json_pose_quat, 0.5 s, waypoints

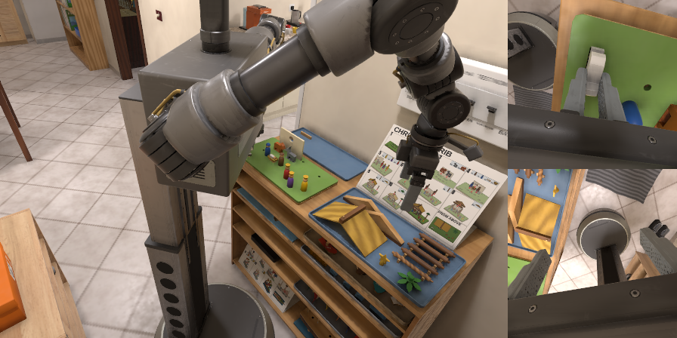R 517 -61 410, 0 0 -100, -11 -99 0, 110. L 9 531 60, -6 -5 -100, 63 77 -7, 15. Base. Camera 295 -685 862, -17 79 -59, 97 24 4
{"right": {"position": [0.517, -0.061, 0.410], "rotation": [0.001, -0.998, 0.055, 0.001], "gripper": 0.110}, "left": {"position": [0.009, 0.531, 0.060], "rotation": [0.019, -0.334, -0.942, 0.031], "gripper": 0.015}, "base": [0.000, 0.000, 0.000]}

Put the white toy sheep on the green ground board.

{"right": {"position": [0.517, -0.059, 0.410], "rotation": [0.000, -0.998, 0.055, 0.001]}, "left": {"position": [0.006, 0.528, 0.050], "rotation": [0.006, -0.334, -0.943, 0.001], "gripper": 0.000}}
